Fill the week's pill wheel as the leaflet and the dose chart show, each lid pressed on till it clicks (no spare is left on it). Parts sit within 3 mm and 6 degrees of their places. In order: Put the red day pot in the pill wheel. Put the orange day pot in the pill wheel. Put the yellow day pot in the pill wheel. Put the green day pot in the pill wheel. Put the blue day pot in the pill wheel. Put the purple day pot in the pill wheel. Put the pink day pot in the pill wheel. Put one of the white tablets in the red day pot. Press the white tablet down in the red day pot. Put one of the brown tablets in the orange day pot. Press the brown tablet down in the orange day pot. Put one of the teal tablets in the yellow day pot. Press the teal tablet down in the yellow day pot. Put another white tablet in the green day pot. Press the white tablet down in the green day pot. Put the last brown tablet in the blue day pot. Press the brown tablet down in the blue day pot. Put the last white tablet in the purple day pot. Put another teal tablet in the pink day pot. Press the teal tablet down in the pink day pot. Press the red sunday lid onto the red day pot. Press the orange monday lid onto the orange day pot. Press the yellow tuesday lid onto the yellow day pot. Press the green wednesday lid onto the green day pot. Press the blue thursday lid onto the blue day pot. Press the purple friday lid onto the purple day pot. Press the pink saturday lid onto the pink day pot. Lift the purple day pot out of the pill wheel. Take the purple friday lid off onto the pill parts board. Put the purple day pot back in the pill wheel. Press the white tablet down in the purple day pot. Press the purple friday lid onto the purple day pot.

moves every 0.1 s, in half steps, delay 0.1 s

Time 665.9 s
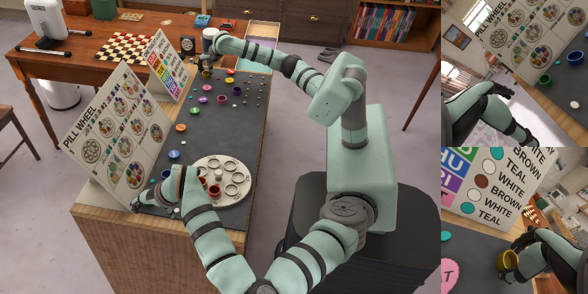C546 R485708574500600500429500570041t512513605i518566606m503566606e573679542 L457688377500600500596500473081t513510603i518411604m503411605e519657308

Rt501504499m500498499
Rt502520495i499487497m500493498
R502498499t503533488i499479494m500488496
R502496499t503533487i499479493m500487496
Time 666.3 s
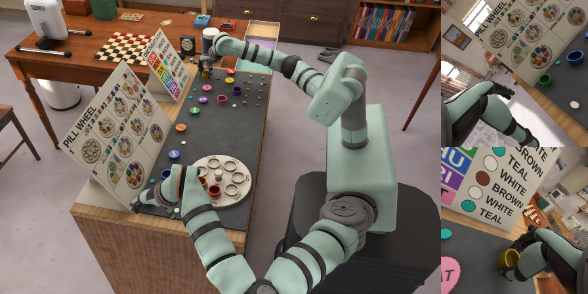C546 R485709574500600500429500570032t513517604i518561605m503562605e573680542 L457688377500600500596500473081t513510603i518411604m503411605e519657308

R503484495t502526491i500482495m501488496
R502470490t501518495i500488497m501491497
R501462478500498500500t500514497i500490498m501493499
R503460462500496500500t500511498i499493499m500494499
